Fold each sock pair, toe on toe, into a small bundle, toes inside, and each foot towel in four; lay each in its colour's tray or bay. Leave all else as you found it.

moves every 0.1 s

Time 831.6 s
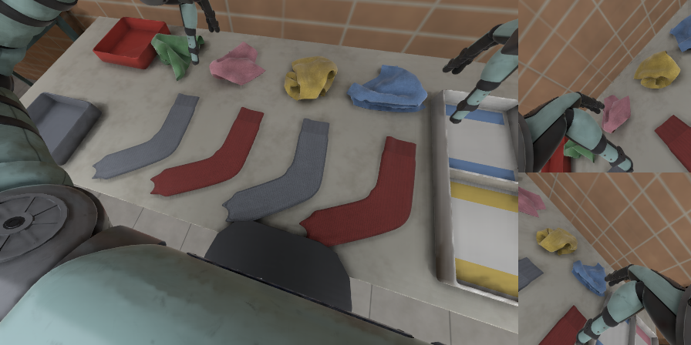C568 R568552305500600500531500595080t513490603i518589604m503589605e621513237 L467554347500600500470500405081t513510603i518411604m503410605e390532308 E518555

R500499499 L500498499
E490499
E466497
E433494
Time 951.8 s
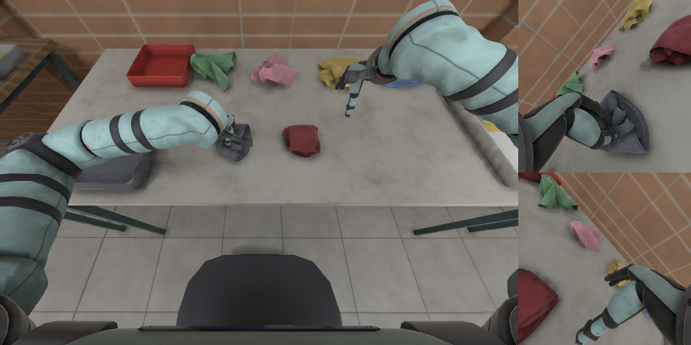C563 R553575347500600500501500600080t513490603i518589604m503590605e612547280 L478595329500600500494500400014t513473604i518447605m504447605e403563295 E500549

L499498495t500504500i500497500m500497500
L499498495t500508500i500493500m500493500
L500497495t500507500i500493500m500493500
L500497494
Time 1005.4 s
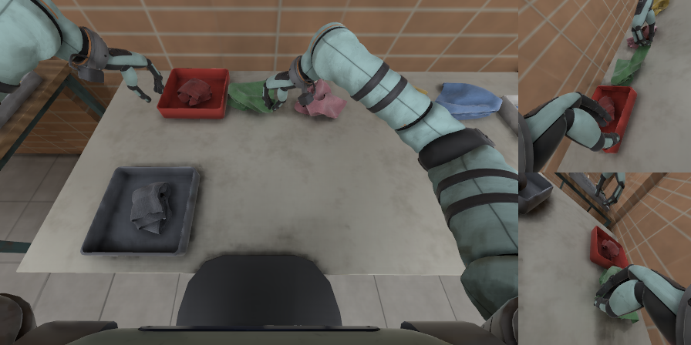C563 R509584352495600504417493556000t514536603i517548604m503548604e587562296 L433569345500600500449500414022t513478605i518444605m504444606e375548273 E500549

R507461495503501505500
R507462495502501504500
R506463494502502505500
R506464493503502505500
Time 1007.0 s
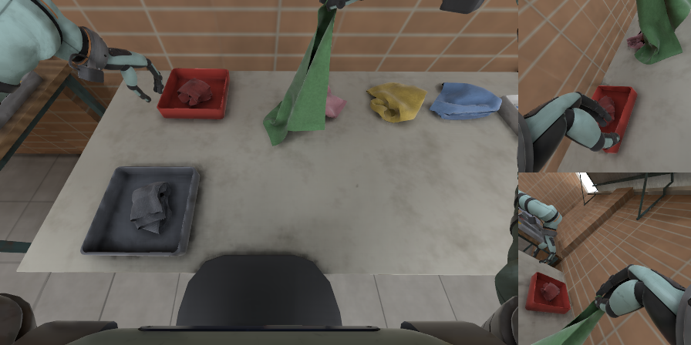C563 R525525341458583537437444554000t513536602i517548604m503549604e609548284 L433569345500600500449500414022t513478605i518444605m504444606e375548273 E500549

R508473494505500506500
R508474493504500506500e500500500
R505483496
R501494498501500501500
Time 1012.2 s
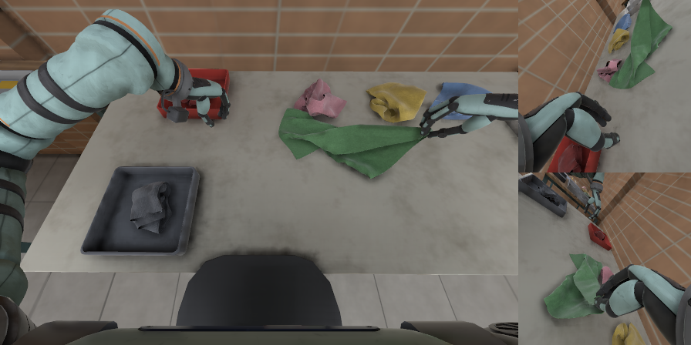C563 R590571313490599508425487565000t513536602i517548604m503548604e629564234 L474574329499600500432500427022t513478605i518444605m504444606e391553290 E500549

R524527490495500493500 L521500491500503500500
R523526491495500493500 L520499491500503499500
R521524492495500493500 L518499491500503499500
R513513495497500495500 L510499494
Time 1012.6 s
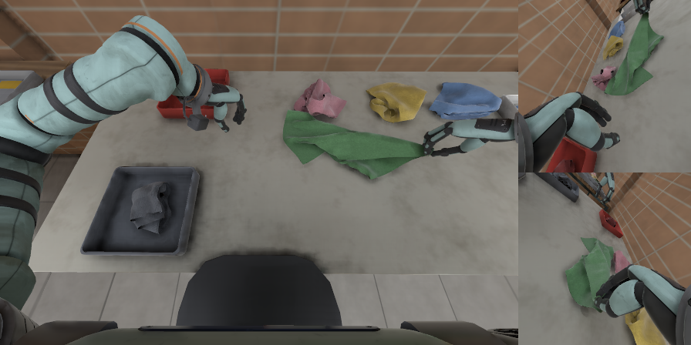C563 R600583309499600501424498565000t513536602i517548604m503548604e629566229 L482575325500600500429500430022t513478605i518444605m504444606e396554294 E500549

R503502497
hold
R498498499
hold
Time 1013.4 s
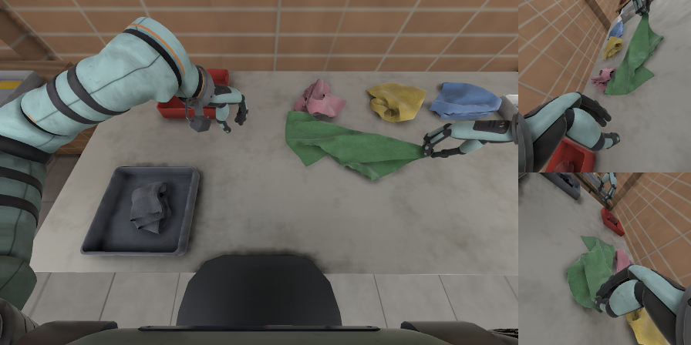C563 R600583309500600501424499565000t513536602i517548604m503548604e629566228 L483575325500600500429500430022t513478605i518444605m504444606e397554294 E500549

hold
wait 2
L515505498501496500500
L530511497501492500500t500499500
L536513497501491499500
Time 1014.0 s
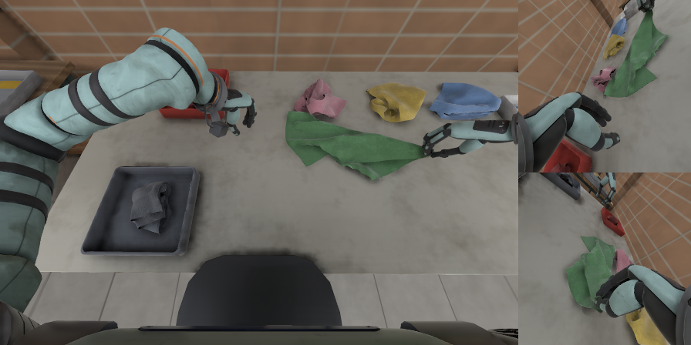C563 R600583309500600501424499565000t513536602i517548604m503548604e629566229 L490578324500600500433500426022t513478605i518444605m504444606e404554298 E500549

L536513497501491499500i500501500e536511514
L535513496502491499500
L534512495502490499500
L534511494501490499500
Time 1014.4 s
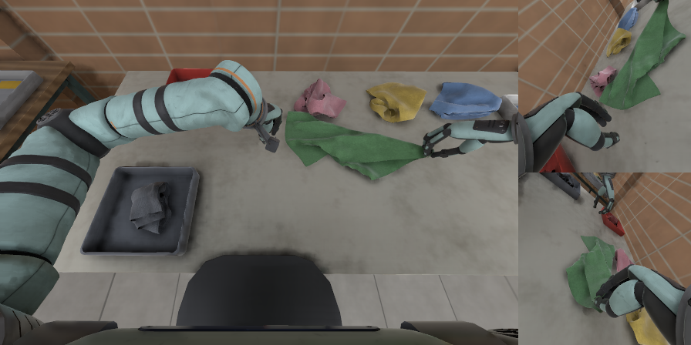C563 R600583309500600501424499565000t513536602i517548604m503548604e629565228 L506584323501600502445502417021t513477605i517444605m504444606e420557303 E500549

L535511494501491499500m500501500
L536512495502491499500
L536513496502491499500t500499500
L536513497502491499500
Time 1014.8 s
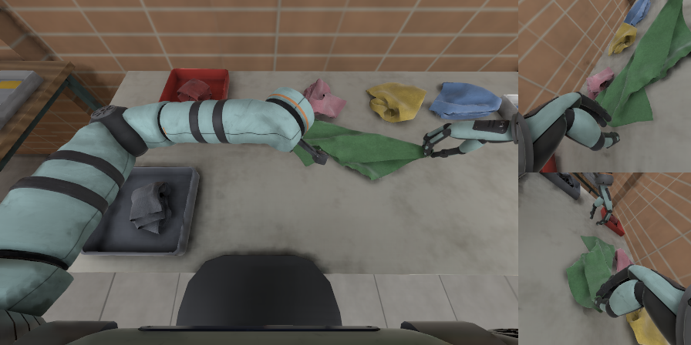C563 R600583309500600501424499565000t513536602i517548604m503548604e629565228 L522590321501600504457504410020t513477605i517444605m504444606e438559305 E500549

L534513497501491499500
L523515497501495499500
L510517498
L505517499
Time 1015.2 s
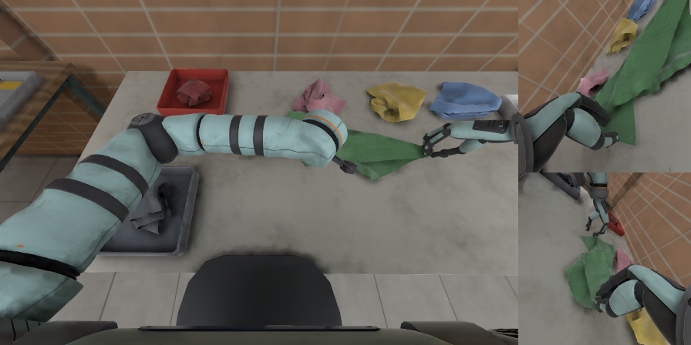C563 R600583309500600501424499565000t513536602i517548604m503548604e628565229 L532598321501600505465505407019t513476605i517444605m504444606e449562304 E500549

L504516500
L502512499
L499507498
L498505499
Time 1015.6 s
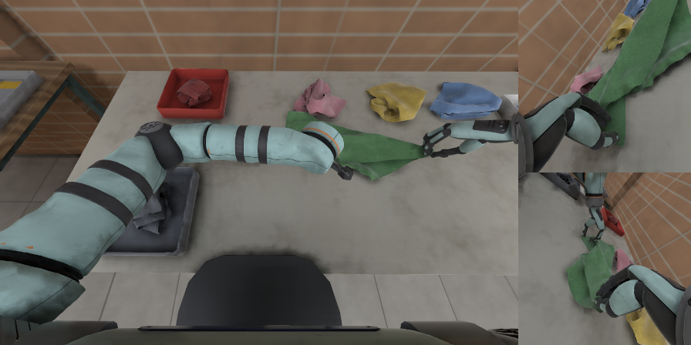C563 R600583309500600501424499565000t513536602i517548604m503548604e629565228 L534604321501600505464505407019t513476605i517444605m504444606e450566302 E500549

L498505500
hold
hold
Lt499501500
hold
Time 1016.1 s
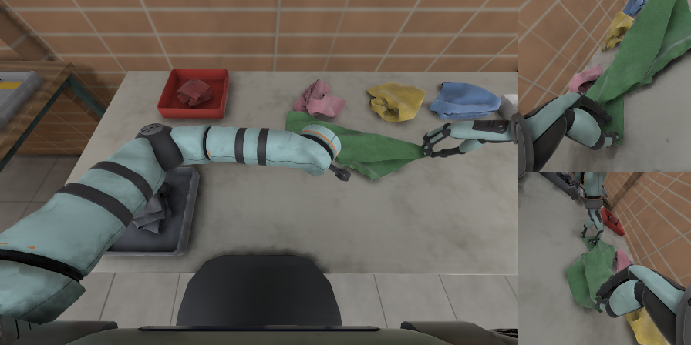C563 R600583309500600501424499565000t513536602i517548604m503548604e629566229 L534605321501600505464505407019t513476604i517444605m504444606e450566302 E500549

R499498499
Lt499501500
Lt499499500i500502500m500502500
Lt500498500i500501500
Lt500492498i500504499m500503499
Lt500499500i500501500
Lt500495499i500503499m500503499
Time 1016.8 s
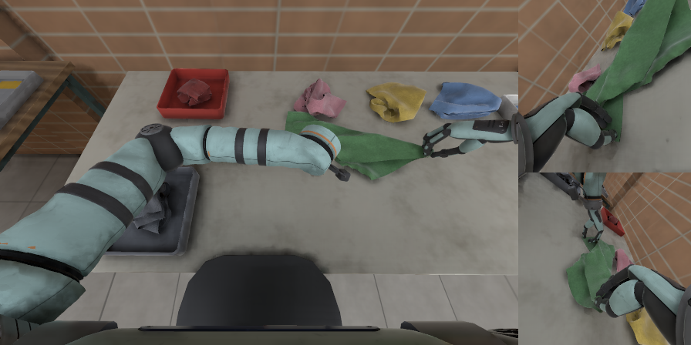C563 R600583309500600501424499565000t513536602i517548604m503548604e629565229 L534605321501600505464505407011t513471603i517448604m504448605e450566302 E500549

Lt500503501i500500501m500499500
Lt500498500i500502500m500501500
Lt500502501i500499501m500500501
Lt500499500i500501499m500501500
Lt501493498i500505498m500503499
Lt501488496i500509497m500505498
Lt501488496i500508498
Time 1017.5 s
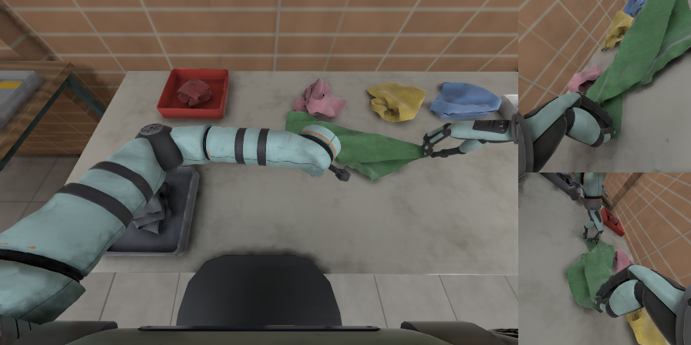C563 R600583309500600501424499565000t513536602i517548604m503548604e629565229 L534605321501600505464505407002t514466602i517453603m504451604e450567302 E500549

Lt499505502i500496502m500500501
Lt499507503i500495502
Lt500501500i499500500m500500501
Lt500504501i500500501m500499500
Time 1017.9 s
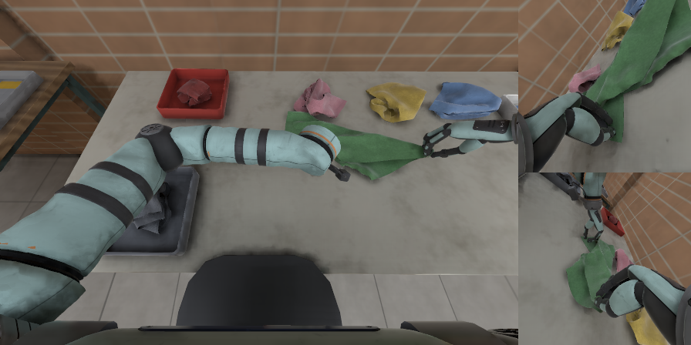C563 R600583309500600501424499565000t513536602i517548604m503548604e629565228 L534605321501600505464505407003t513466603i517451604m504451605e450567302 E500549

L499499499t500498499i500503499m500501499
Lt501492498i500505498m500503499
Lt501487496i500508497m500504499
hold
Lm500503499
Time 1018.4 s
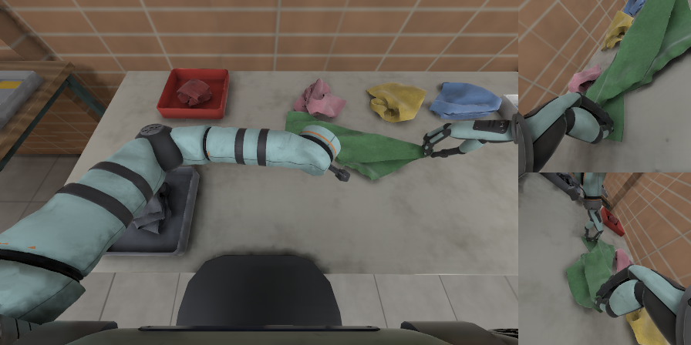C563 R600583309500600501424499565000t513536602i517548604m503548604e629565228 L534605321501600505464505407000t513461602i518454604m504455604e450567302 E500549

Lt501492497i499507498m500503499
L499497499t500503503i500501502m500502502
L500490499i500502501m500502502
L500482500t500501502i500504500m500503501
L500479499t500496501i500507499m500505500
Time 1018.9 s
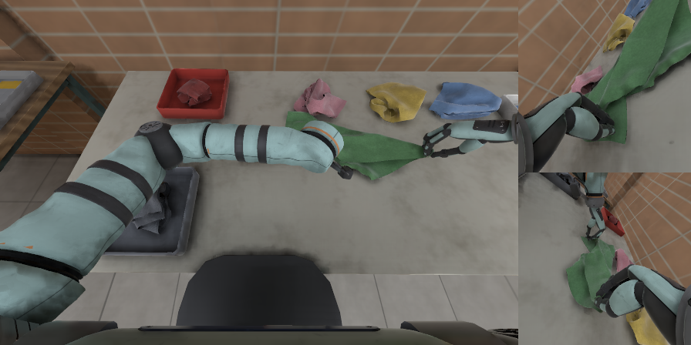C563 R600583309500600501424499565000t513536602i517548604m503548604e629565228 L534602321501600505464505407000t513464605i518455606m504457606e450565303 E500549

L499480499t500495500m500505500
L499487499i500506498
Lt500499499i500502500m500499499
hold
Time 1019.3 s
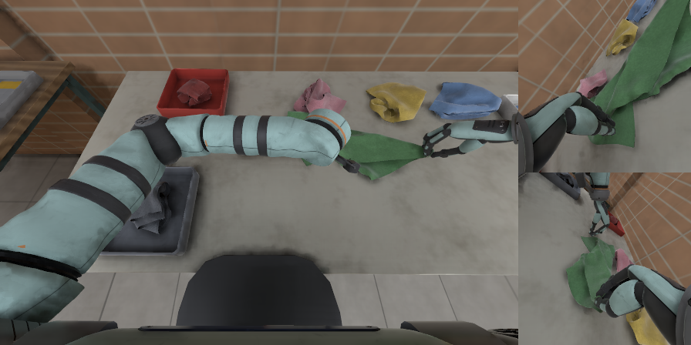C563 R600583309500600501424499565000t513536602i517548604m503548604e629565229 L534596321501600505465505407000t512465606i518457606m503459606e451562303 E500549

Lm500499499
Lt501492497i499506498m500502499
Lt501489496i499508497m500503498
L498498499t501490496i499507497
L497499499t501493498i499505498m500502499
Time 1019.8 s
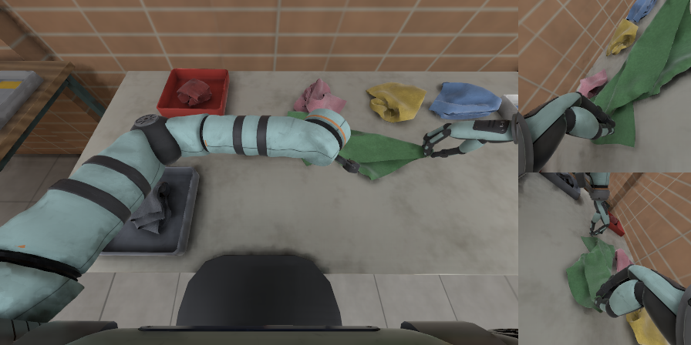C563 R600583309500600501424499565000t513536602i517548604m503548604e629565228 L534596321501600505464505407000t512463604i519458605m503459605e450562303 E500549

Lt502490496i498507497m501503498
Lt502488496i498509497
Lt502489496i499508497
Lt502489496i500509497
Lt502490496i500508497m500503499
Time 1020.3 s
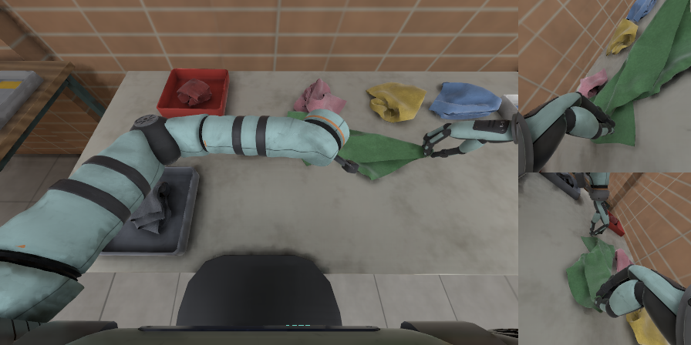C563 R600583309500600501424499565000t513536602i517548604m503548604e629565228 L533597321501600505465505407000t512462604i518457606m504459605e450562303 E500549

Lt502491497i499507497
Lt501497499i499503499m500501500
Lt501499500i499501500
Lt501497499
Lt501495498i499503499
Lt501494498
Lt501493498i500504498m500502499
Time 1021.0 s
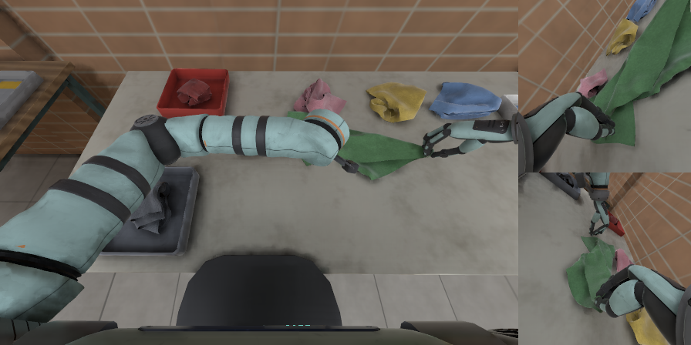C563 R600583309500600501424499565000t513536602i517548604m503548604e629565228 L533597321501600505464505407000t512464605i518458606m504458605e450562303 E500549

Lt502491497i499506498
Lt502490497m500503499
Lt502490496i499507497m500503498
Lt501494498i500505498m500502499
Li500505498
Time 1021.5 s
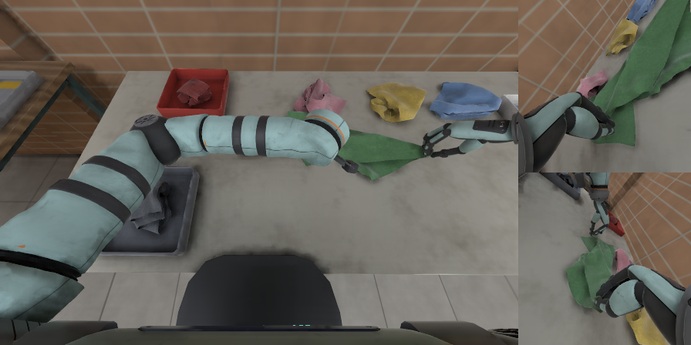C563 R600583309500600501424499565000t513536602i517548604m503548604e629565228 L533597321501600505464505407000t512463604i518457606m504459605e450562303 E500549

Lt502490496i499508497m500503498
Lt502489496
hold
hold
Lt502491497i499507497m500503499
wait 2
L499501499t502492497
L499504499t502494498i499505498m501501499
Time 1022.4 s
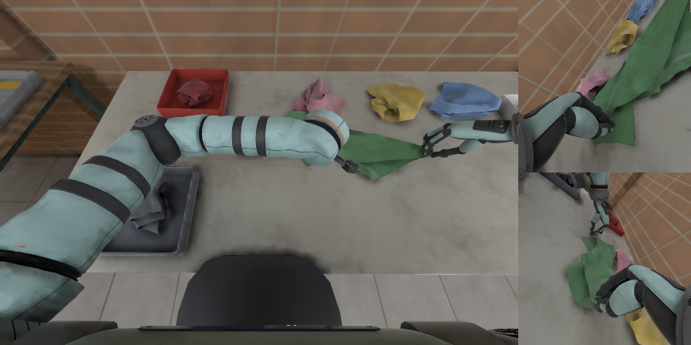C563 R600583309500600501424499565000t513536602i517548604m503548604e629565228 L533597321501600505464505407000t511462604i518458605m503459605e450563303 E500549

L498506499t502503500i500497500m500495500
L498506499t501503500i500498500m500497500
L499505499t501508500i500491501m500492500
L499505499t501503500i500498500m500498500
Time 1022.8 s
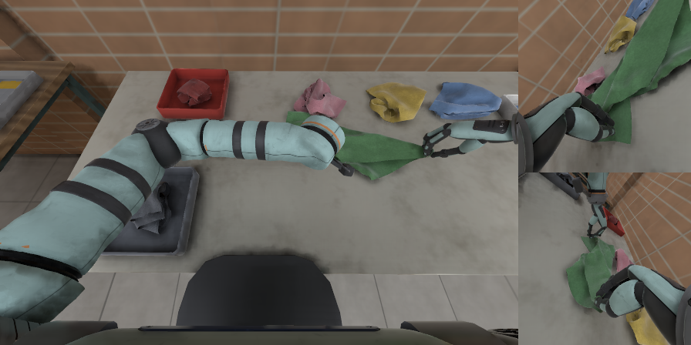C563 R600583309500600501424499565000t513536602i517548604m503548604e629565228 L533600321501600505464505407000t512466604i518454606m503454605e450564303 E500549

L498505499t501507500i500494499m500494500
L498505500t500511500i500491499m500490500
L499505500t500512500i500489500m500489500
L499504500
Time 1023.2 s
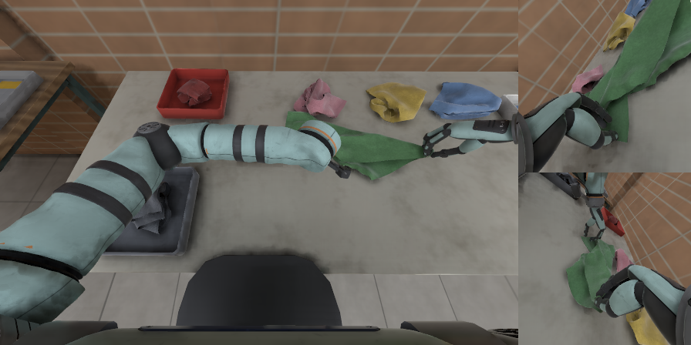C563 R600583309500600501424499565000t513536602i517548604m503548604e629565228 L533603321501600505465505407015t513474604i518447605m503446605e449566302 E500549

L499503499t500504500
L500503499
L500503499
L499503499
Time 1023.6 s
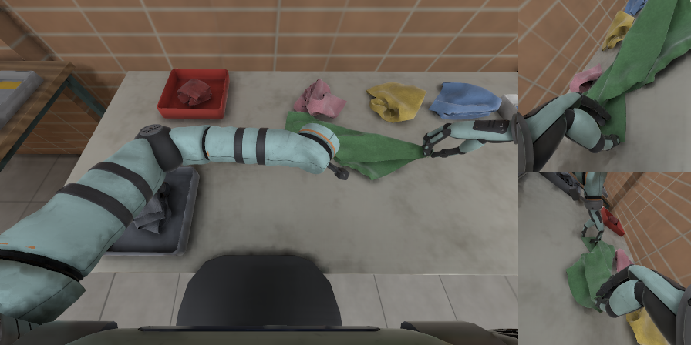C563 R600583309500600501424499565000t513536602i517548604m503548604e629565229 L533605322501600505464505407026t512480604i518441605m503441605e449567302 E500549

hold
hold
hold
Lt501499500i500502499
Lt501494499i500505499m500502499
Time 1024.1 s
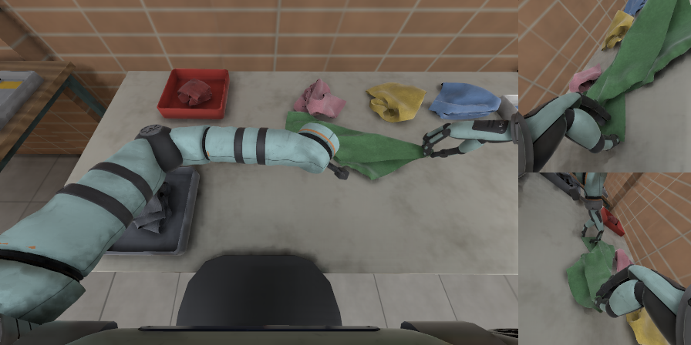C563 R600583309500600501424499565000t513536602i517548604m503548604e629566229 L533605322501600504464505407026t512479604i518442605m503441605e450567302 E500549

Lt501500500i500501500m500501500
L499502500501499499500t501497500i500502500m500501500
Lt501492499i499505499m500503500
L499502499t502486497i499509498m500505499
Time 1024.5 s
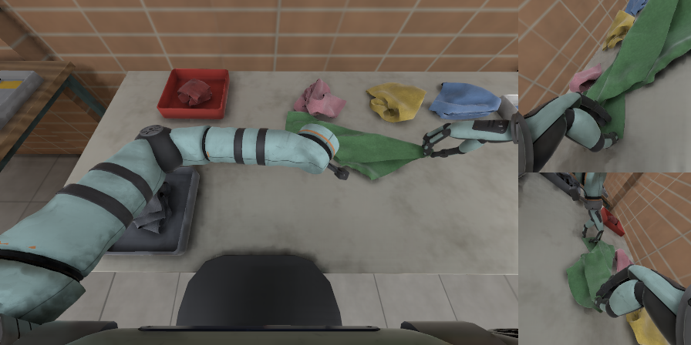C563 R600583309500600501424499565000t513536602i517548604m503548604e629566229 L533605322502600505465505406016t512474603i517447604m503444605e449567302 E500549

Lt500502501i500499500m500501500
Lt500504502i500498501
Lt500502501i500500501m500501500
Li500502500
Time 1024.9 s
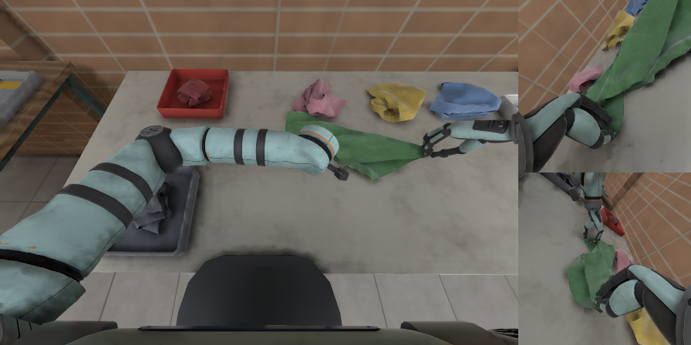C563 R600583309500600501424499565000t513536602i517548604m503548604e629565229 L533605322502600505465506406010t513469603i517448605m503445604e449567302 E500549

Lt501497499i500505498m500503499
Li500505499m500503500
Lt501493498i500506498m500504499
Lt501493498i500505498
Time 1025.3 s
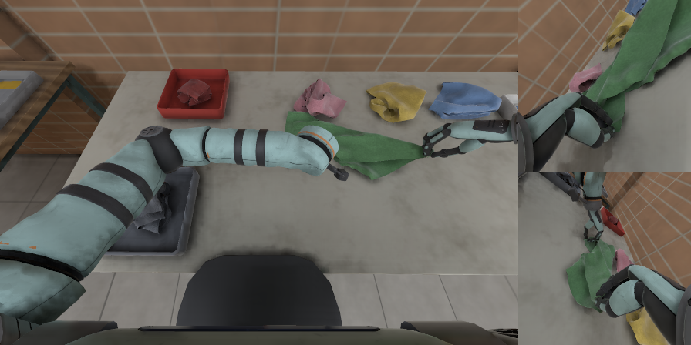C563 R600583309500600501424499565000t513536602i517548604m503548604e629565229 L533606322502600505465506406002t514466601i517453603m503449604e449568302 E500549

Lt501493498i500505498m500503499
Li500505499
hold
Lt500493498i500506498m500502500
Lm500503500
Li499506498
Lt500492497i499507498
Lm501503499
Lt501491497
Li500508497m500503499
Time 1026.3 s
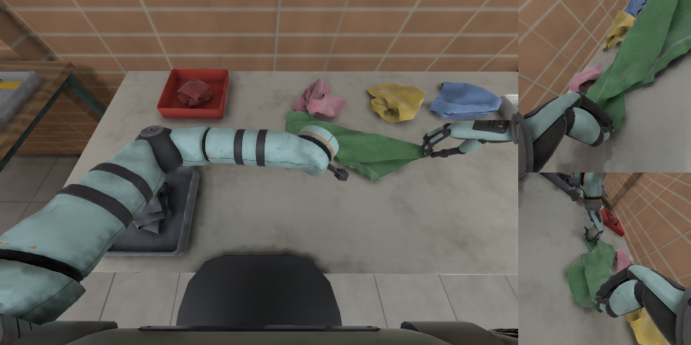C563 R600583309500600501424499565000t513536602i517548604m503548604e629565229 L533605322502600505465506406000t514465602i517453604m504451604e449568302 E500549

hold
Lm500504499
Lt501490496
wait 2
L498493499
L498485499
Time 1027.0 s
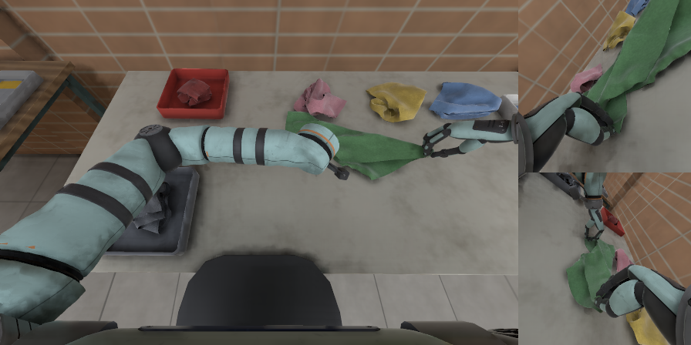C563 R600583309500600501424499565000t513536602i517548604m503548604e629565229 L533604321502600505465506406000t514465603i518453604m504452604e449567302 E500549

L499480499
L499480498
L499487498
hold
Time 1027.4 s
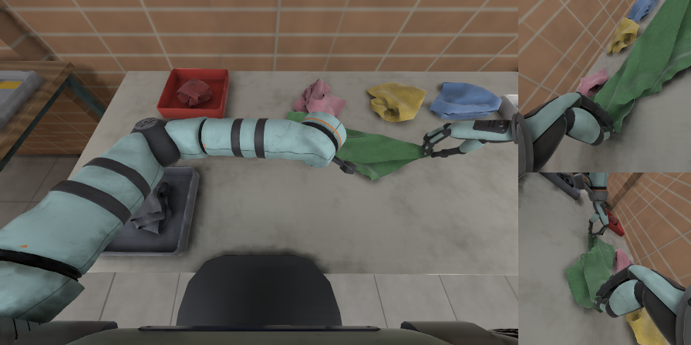C563 R600583309500600501424499565000t513536602i517548604m503548604e629565229 L533597321502600505465506406000t514465603i518453604m504452604e449564303 E500549

hold
hold
R495486503501498502500 L490482498501504500500
R491475506502496503500e501492515 L482466498502508499500
R489473506503496503500e501491515 L480462500502508499500i499509497
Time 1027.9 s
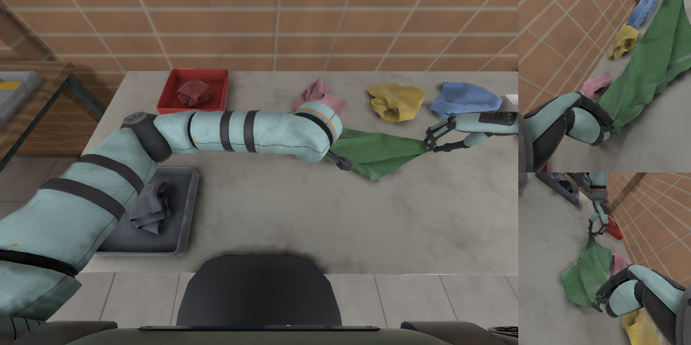C563 R598578311497600502422497563000t513536602i517548604m503548604e629563231 L529590321503600507460507409000t514465603i518453604m504453604e444561305 E500549

R488474506503496504500e501490514 L481463500502508499500
R490474506503496504500 L482462500503509499500
R491475506503495504500 L482461499503508499500m500502499
R490475507503495504500 L481462499502508499500t501490496
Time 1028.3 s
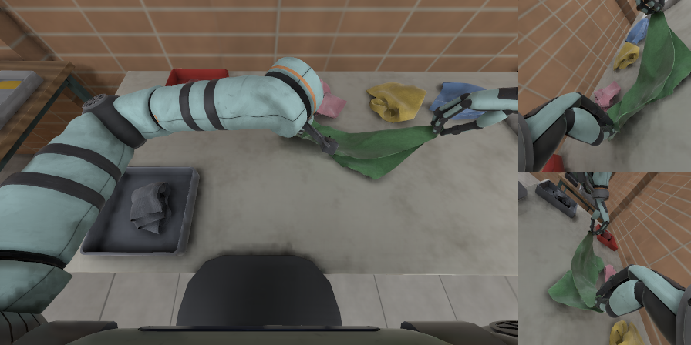C563 R594568314492600506419490558000t513536602i517548604m503548604e630558237 L523576322506599510450511414000t513465602i517454604m504454603e435553307 E500549

R489473508503496503500 L480463500502508499500
R486470507502497503500 L478463501502507498500
R482468504502497503500 L476464501502505498500i500507497
R482467504502497503500 L476463502502504498500m500501500
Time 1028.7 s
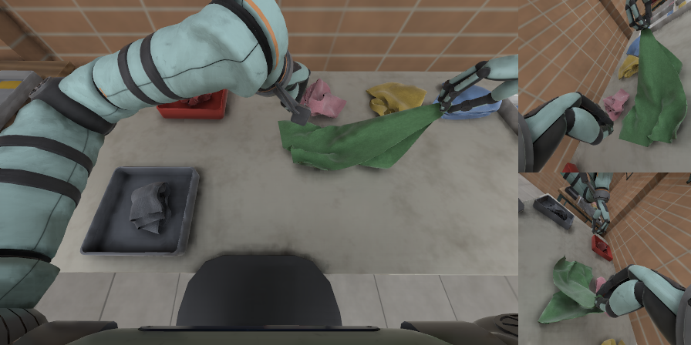C563 R587554318486599509416484552000t513536602i517548604m503548604e630550243 L512558322510599513440516421000t512462601i517455604m504455603e425545306 E500549

R483468504502497503500 L478462502502504498500t500506503i501498501m500498502
R483467505502497503500e496484518 L479463501502505498500t500503503i501501501m500501502
R483466505502497503500 L480464500502505498500
R482467506502497503500 L479463500503504498500t501498501i500504501m500504501
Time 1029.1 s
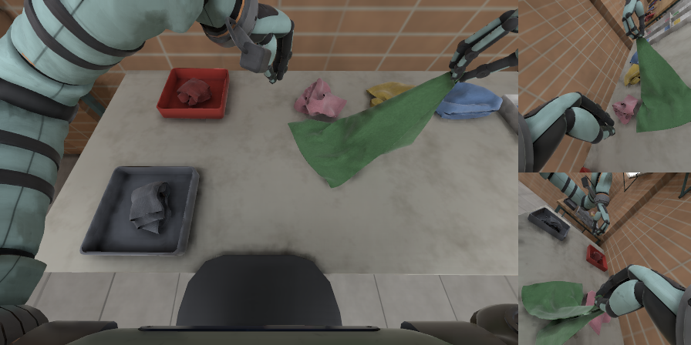C563 R580540320482598510414479547000t513536602i517548604m503548604e629541249 L503542323514598515435521427000t512465604i518455605m504455605e416537304 E500549

R482467506502497503500 L477461500503504498500t501497499i500502499m500501499
R482467506502497503500 L476462500502504498500t502490496i499507497m500503498e486490494
R483468506502497503500 L478466500502504498500t502483493i499511495m500505497
R489480504 L486480500
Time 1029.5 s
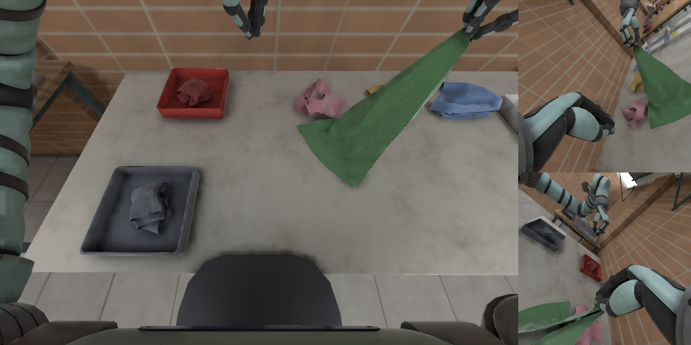C563 R572526324477597511413475542000t513536602i517548604m503548604e625534259 L494526324518597518432526432000t512463603i518457605m504457604e409532302 E500549

R496493500 L495493500501501500500
R499498498501500501500 L500498499
hold
hold
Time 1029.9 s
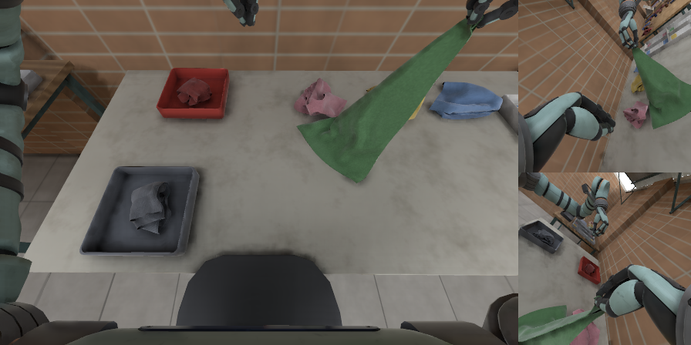C563 R571524324476596512413474542000t513536602i517548604m503548604e625534260 L493524324519597518431526433000t512461603i519458605m503458604e409531301 E500549

hold
L498499499
L498499499
hold
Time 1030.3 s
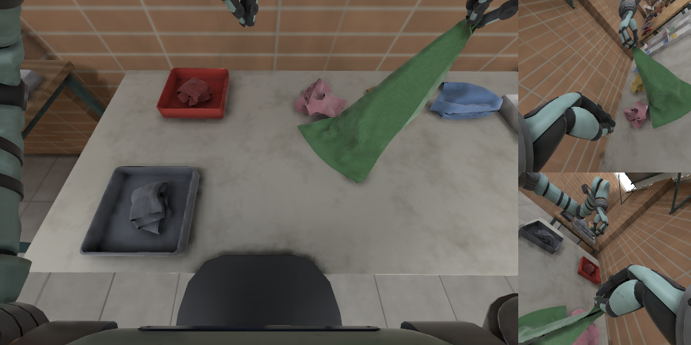C563 R571524324476596512413474542000t513536602i517548604m503548604e625534260 L493524324519597518431526433000t512461603i519458605m503458604e409531301 E500549

L499499498
hold
hold
hold
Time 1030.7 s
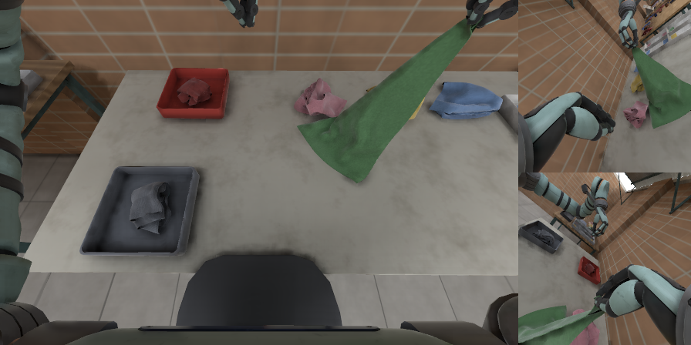C563 R571524324476596512413474542000t513536602i517548604m503548604e625534260 L493524324519597518431526433000t512461603i519458605m503458604e408531301 E500549

hold
hold
hold
hold
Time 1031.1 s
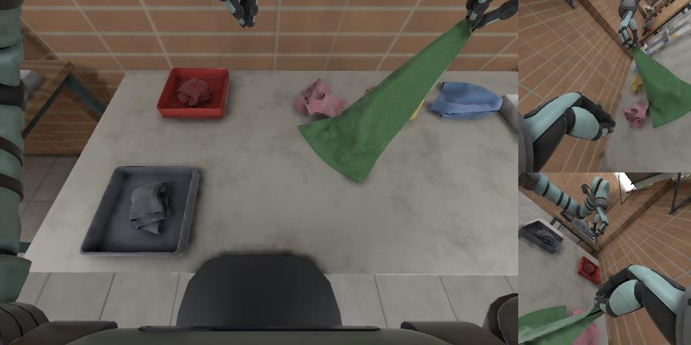C563 R571524324476596512413474542000t513536602i517548604m503548604e625534260 L493525324519597518431526433000t512461603i519458605m503458604e408531301 E500549

hold
hold
hold
hold
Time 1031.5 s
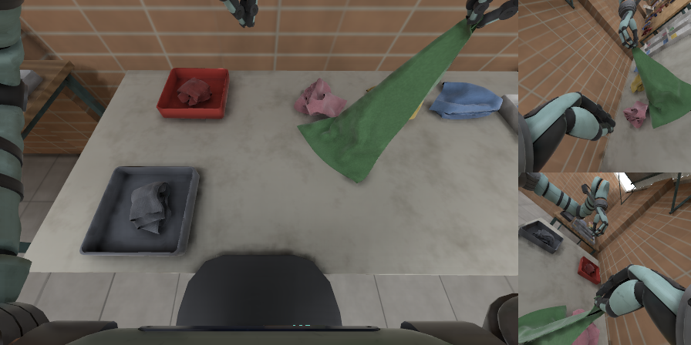C563 R571524324476596512413474542000t513536602i517548604m503548604e625534260 L493525324519597518431526433000t512461603i519458605m503458604e408531301 E500549

hold
hold
hold
hold
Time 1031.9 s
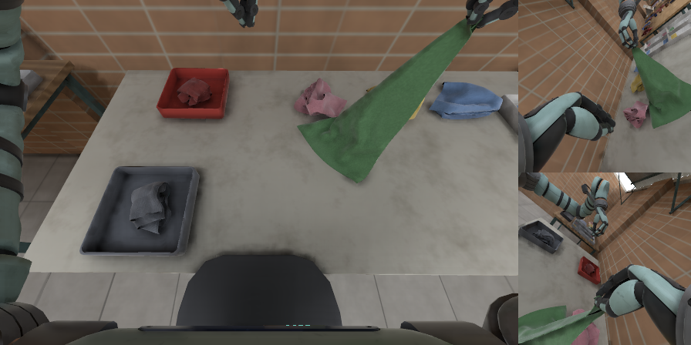C563 R571524324476596512413474542000t513536602i517548604m503548604e625534260 L493525324519597518431526433000t512461603i519458605m503458604e408531301 E500549

hold
hold
hold
hold
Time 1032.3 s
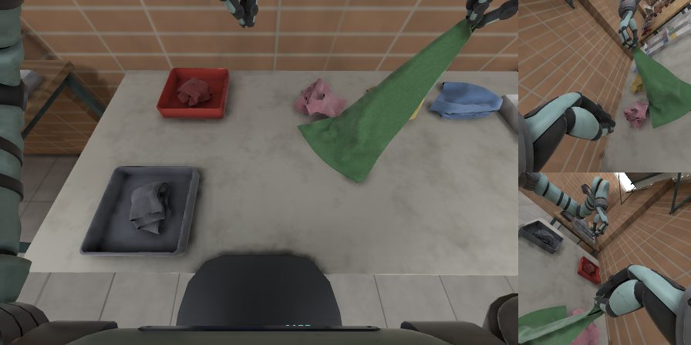C563 R571524324476596512413474542000t513536602i517548604m503548604e625534260 L493525324519597518431526433000t512461603i519458605m503458604e408531301 E500549

hold
hold
hold
R513514500499503498500 L495506504499502501500t502489495i498508496
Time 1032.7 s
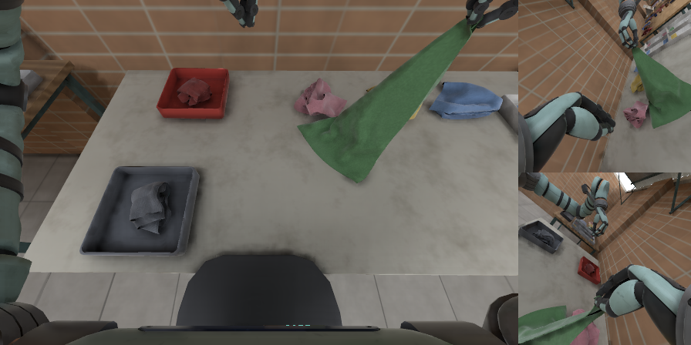C563 R572525324477597512413474542000t513536602i517548604m503548604e625534260 L493525325518597518431526433000t512461603i519458605m503458604e409531301 E500549

R526529502498506496500 L490513509499505502500t502496498i498504498m500501499
R531535503497507495500 L489514511499506502500t501505501i499497500m500496501
R530535503497508495500 L490513511499506502500t501506501i499497501
R529536505497508495500e504515489 L490513510499506502500t501507501i500495501m500495501
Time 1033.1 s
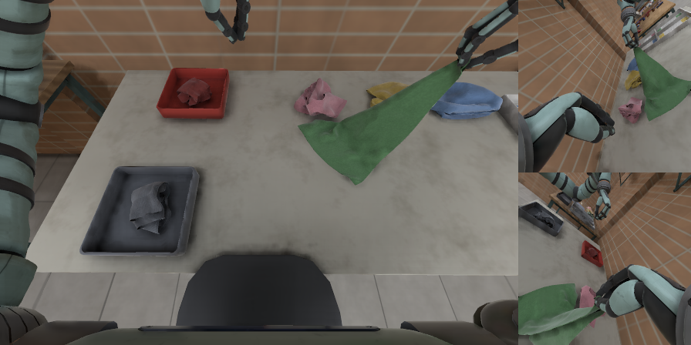C563 R586542326484598510418481553000t513536602i517548604m503548604e628538251 L488532330517598515424522439000t512466604i518455605m503454605e406539301 E500549

R528535506498507495500e502517495 L490513511499506502500i500497500
R527535505498507495500 L491514511499506503500t500504500i500496500m500497500
R527534503497507496500 L491515511499506503500i500498500
R527534502497507496500 L490514510499506502500t500503500i500497500m500497500
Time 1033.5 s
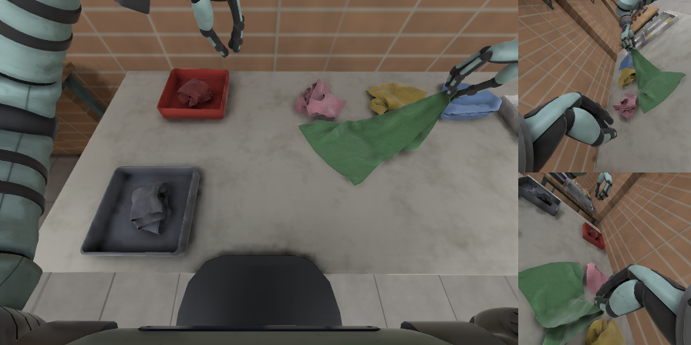C563 R600559329490599507423488563000t513536602i517548604m503548604e629546247 L484539335514598511417518446007t513470604i518451606m503451605e405545300 E500549

R525534502498507496500 L490514510499505502500e502516499
R523533502498507497500 L490515510499505503500t500502500i500498500m500498500
R523532502498507497500 L491514510499506503500t500502500i500498500m500498500
R524532502498507497500 L491513510499506502500t500502500i500498500m500498500
